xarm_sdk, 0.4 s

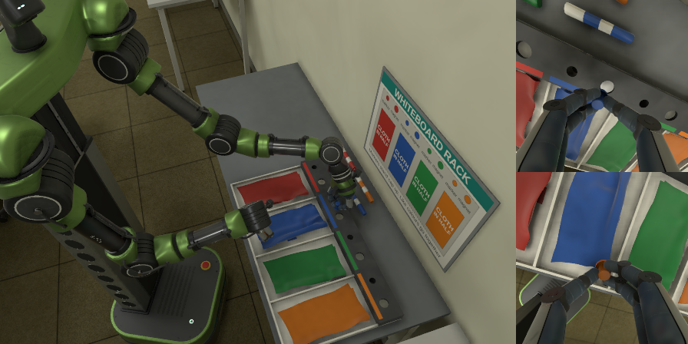R 480 19 87, 25 12 -96, 76 -64 12, 3, tips 0 -11 145, 12 11 146, -12 7 146. L 726 157 96, -1 0 -100, 71 -70 -1, 3, tips 0 9 145, 12 -11 146, -12 -11 147. Base. Camera 622 -603 1227, -14 60 -78, 99 15 -6
right.set_servo_cartesian([479.5, 18.6, 86.6, 173.0, -14.3, 51.7])
right.set_gripper_position(19)
right.move_thumb(0.0, -10.9, 144.8)
right.move_index(11.5, 11.3, 146.0)
right.move_middle(-11.5, 6.9, 146.2)
left.set_servo_cartesian([725.8, 156.7, 95.7, -179.7, 0.2, 45.6])
left.set_gripper_position(19)
left.move_thumb(0.0, 9.2, 144.8)
left.move_index(11.5, -10.5, 146.1)
left.move_middle(-11.5, -10.9, 146.6)
base.move(0.0, 0.0, 0.0)

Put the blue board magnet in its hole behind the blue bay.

right.set_servo_cartesian([479.4, 18.9, 86.7, 173.0, -14.3, 51.7])
right.set_gripper_position(0)
right.move_thumb(0.0, -2.5, 141.3)
right.move_index(11.5, 1.6, 141.7)
right.move_middle(-11.5, 2.0, 143.8)
left.set_servo_cartesian([736.0, 146.6, 95.9, -180.0, 0.1, 45.7])
left.set_gripper_position(0)
left.move_thumb(0.0, 1.6, 141.7)
left.move_index(11.5, -4.4, 144.1)
left.move_middle(-11.5, -3.1, 143.8)
base.move(-0.1, 0.2, 0.0)
